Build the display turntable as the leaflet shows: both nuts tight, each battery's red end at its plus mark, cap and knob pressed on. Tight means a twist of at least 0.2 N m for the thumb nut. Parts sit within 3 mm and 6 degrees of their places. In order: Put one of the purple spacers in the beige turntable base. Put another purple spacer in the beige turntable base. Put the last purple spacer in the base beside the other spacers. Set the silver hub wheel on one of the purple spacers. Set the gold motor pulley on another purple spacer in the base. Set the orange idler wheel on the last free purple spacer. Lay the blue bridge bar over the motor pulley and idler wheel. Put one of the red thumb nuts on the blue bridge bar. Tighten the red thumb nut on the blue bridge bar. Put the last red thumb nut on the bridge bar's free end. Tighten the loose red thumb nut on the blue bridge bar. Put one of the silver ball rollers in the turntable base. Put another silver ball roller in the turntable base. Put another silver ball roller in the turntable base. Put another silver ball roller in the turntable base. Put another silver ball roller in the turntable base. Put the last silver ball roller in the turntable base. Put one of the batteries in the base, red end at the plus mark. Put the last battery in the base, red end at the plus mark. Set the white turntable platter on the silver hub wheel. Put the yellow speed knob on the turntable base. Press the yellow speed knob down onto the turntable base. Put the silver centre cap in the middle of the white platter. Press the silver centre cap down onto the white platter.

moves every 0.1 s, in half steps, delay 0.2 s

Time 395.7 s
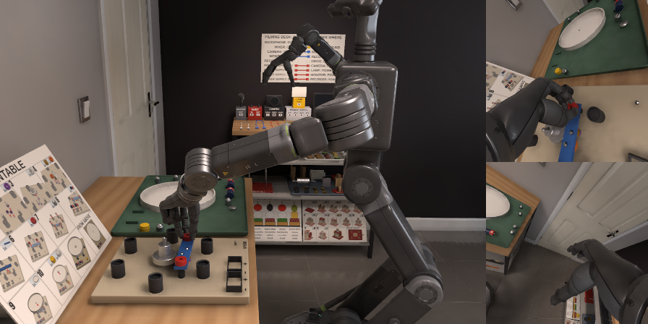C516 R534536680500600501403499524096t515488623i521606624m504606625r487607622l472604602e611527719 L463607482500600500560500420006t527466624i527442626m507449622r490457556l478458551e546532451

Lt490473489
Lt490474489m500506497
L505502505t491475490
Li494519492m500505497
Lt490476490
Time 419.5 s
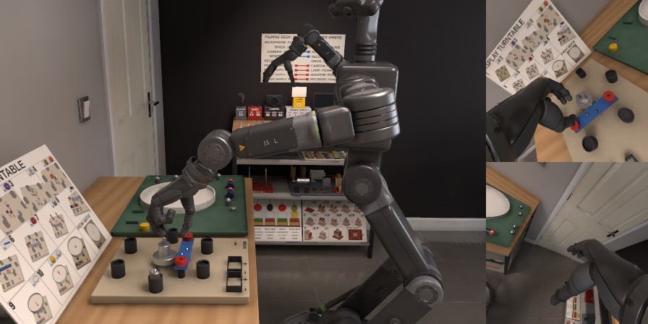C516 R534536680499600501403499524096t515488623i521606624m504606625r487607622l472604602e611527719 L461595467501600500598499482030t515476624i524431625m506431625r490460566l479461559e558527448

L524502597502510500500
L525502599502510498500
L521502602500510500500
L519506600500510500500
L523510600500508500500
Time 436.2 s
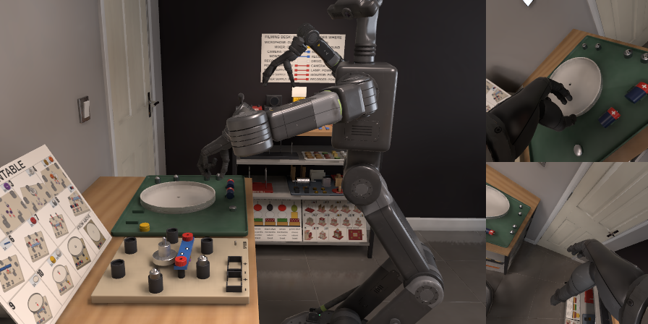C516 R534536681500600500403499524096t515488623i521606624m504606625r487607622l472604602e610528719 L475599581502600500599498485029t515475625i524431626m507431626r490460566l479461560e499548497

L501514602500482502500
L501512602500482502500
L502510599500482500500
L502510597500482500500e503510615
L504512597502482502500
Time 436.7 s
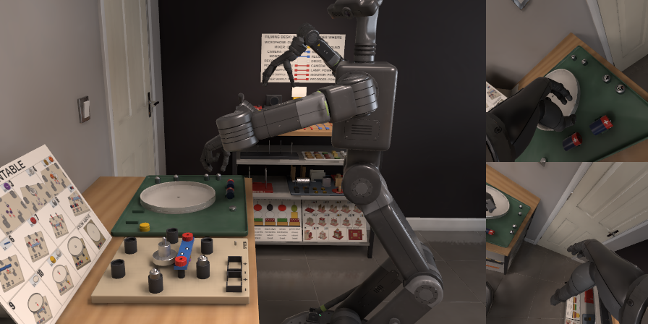C516 R534537681500600500403500524096t515488623i521606624m504606625r487607622l472604602e611527719 L475602608502600500600498501029t515475625i524431626m507431626r490460566l479461560e494553529

L503512593500484502500
L502514587500486500500
L500518565500488500500e525502579
L499522541502492502500
L497522519502496502500
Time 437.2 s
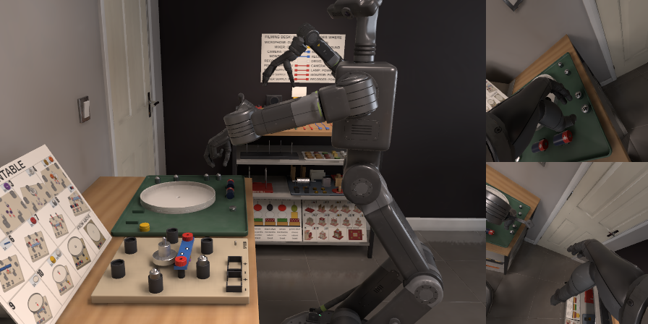C516 R534536681499600500403499524096t515488623i521606624m504606625r487607622l472604602e610528719 L476607631502600500599498515029t515475625i524431626m507431626r490460566l479461560e499554555

L499522504
L498514498
L500510498
hold
hold
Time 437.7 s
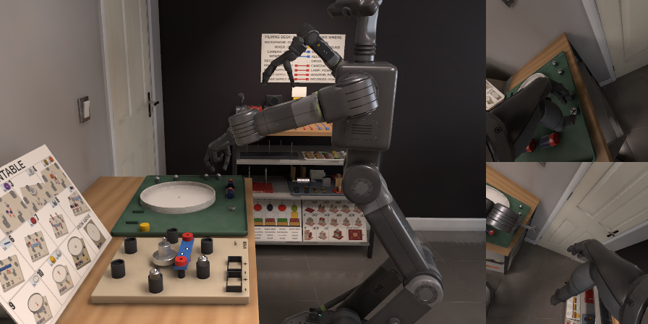C516 R534536681500600500403499524096t515488623i521606624m504606625r487607622l472604602e610527719 L475612634501600501599499517029t515475625i524431626m507431626r490460566l479461560e501557559

hold
L499498496
hold
hold
hold
hold
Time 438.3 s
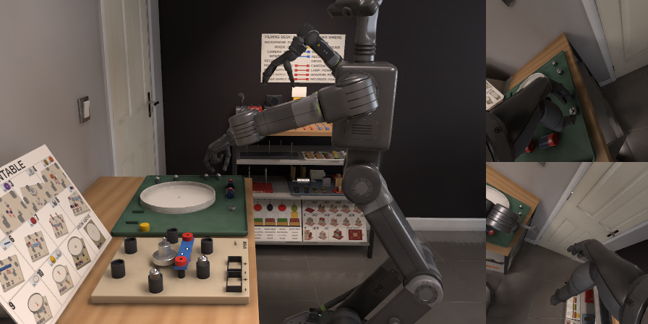C516 R534536681500600500403499524096t515488623i521606624m504606625r487607622l472604602e610527719 L475612634501600501599499517029t515475625i524431626m507431626r490460566l479461560e501557558

L502498498
L503498495
L503498493
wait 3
L501502496
L501504494
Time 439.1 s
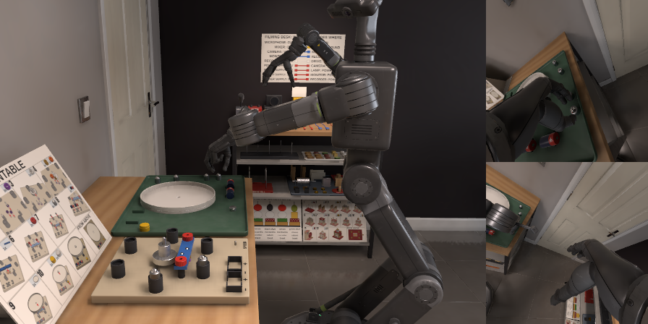C516 R534536681500600500403499524096t515488623i521606624m504606625r487607622l472604602e610527719 L475612633501600501599499517029t515475625i524431626m507431626r490460566l479461560e501557558

L499510492
L499516494
L499518494
L499518494
L499516496
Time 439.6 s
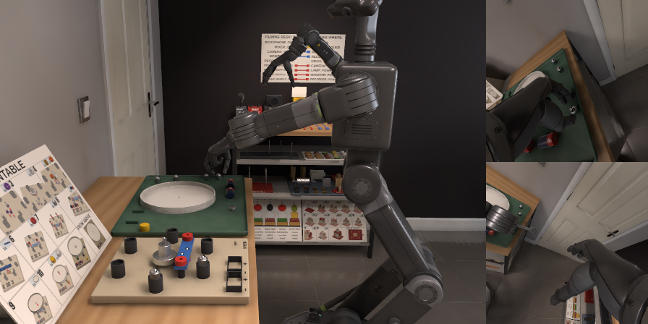C516 R534536681500600500403499524096t515488623i521606624m504606625r487607622l472604602e610527719 L475615632501600501599498517029t515475625i524431626m507431626r490460566l479461560e501559557

L500514498
L500510500
L502506500
hold
L500500498m500499500
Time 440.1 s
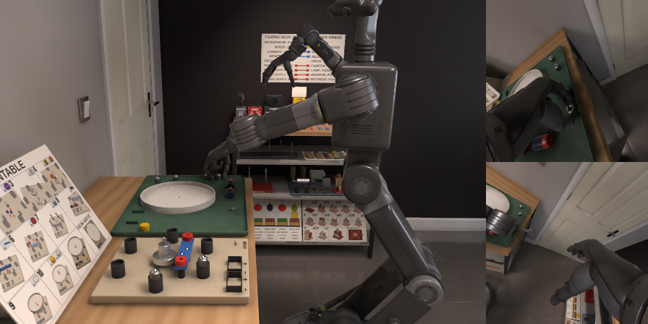C516 R534536681500600500403499524096t515488623i521606624m504606625r487607622l472604602e610527719 L475619632501600501599499517029t515475625i524431626m507431625r490460566l479461560e502560557

hold
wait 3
Lt500494500i500506500m500505500
L502496500
Lt500494500i500507500m500506500
Lt500495500i500507500m500506500
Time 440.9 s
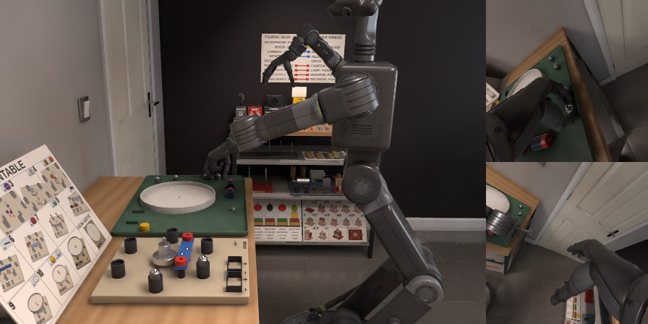C516 R534536681500600500403499524096t515488623i521606624m504606625r487607622l472604602e610527719 L475619632501600501599499517024t515473625i524434626m507433626r490460566l479461560e502561557

Lt500497500i500505500m500506500
Lt500500499i499501499m500506499
Lt501494498i499505498m500502499
Lt501487496i499507498m499503498r500500498l500500498
Lt501484496i499508498m499503498r500500497
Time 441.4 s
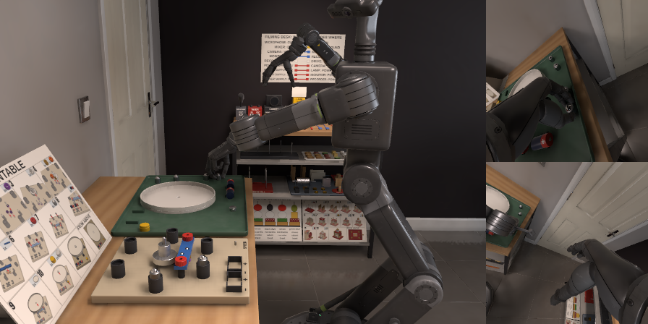C516 R534536681500600500403499524096t515488623i521606624m504606625r487607622l472604602e610527719 L475619632501600501599499517016t515471625i524439626m507440626r490460566l479461560e502560557

Lm500504498r500500497l501500497
Lm500505498r500500497
L500494498t503487496i498509497r500500497l501499497
L500488498t503486496r500500497
L500476498r500499497l500500498
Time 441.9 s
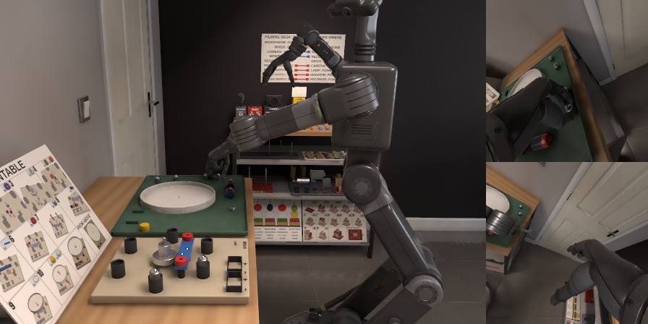C516 R534536681500600500403499524096t515488623i521606624m504606625r487607622l472604602e610527719 L475619632501600501599499517014t514468624i525439626m506440625r490460562l480461556e502560557

L499468496i498510497r500499497l500500498e492480499
L497462482500502500500t502485496l500500498
L491460461500504500500r500499498l500499498
L484460438500506500500m500506498
L481464418500510500500t503484495m500506497r500499499
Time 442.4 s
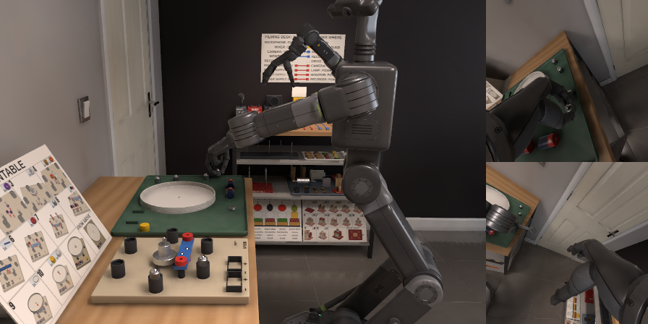C516 R534536681500600500403499524096t515488623i521606624m504606625r487607622l472604602e610527719 L474612630501600501599499516014t514468625i525439626m506440625r490459558l479460552e499556553

L477466407500512500500r500499499l500499499e475478401
L473466401500510500500t503483495i497511496m500507497
L471470402500510498500
L470474402500510498500l500499500e497478397
L471480402500510500500
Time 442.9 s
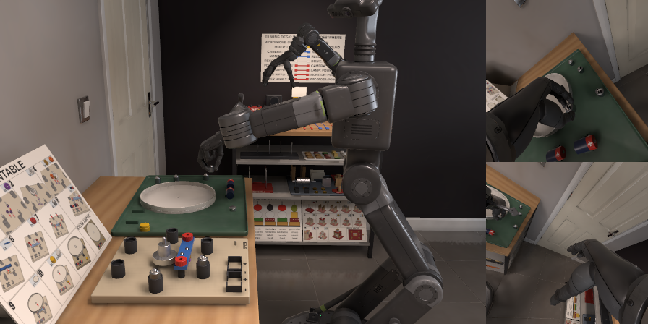C516 R534536680500600500403499524096t515488623i521606624m504606625r487607622l472604602e611527719 L468603608501600501600499507013t515468625i524439626m506440625r490457556l479459551e494552528

L475486397500508500500
L477490397500506500500e520482401
L477494398500504500500
L477496398500504500500
L479498396500504498500
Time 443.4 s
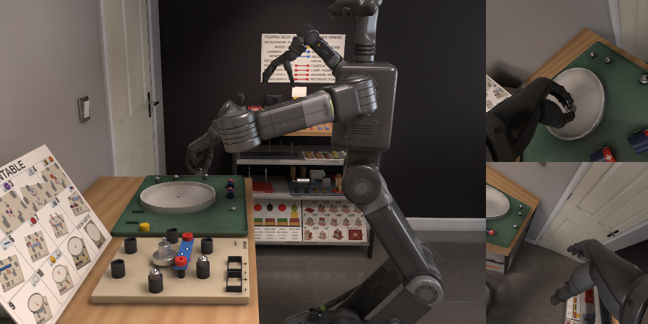C516 R534536681500600500403500524096t515488623i521606624m504606625r487607622l472604602e611527719 L461600583501600501600499500013t515468625i524439626m507440625r490457556l478458551e497547501

L480498394500506498500e546480410
L480498394500506500500
L477496397500504500500
L474496395500504500500
L468492396500504500500
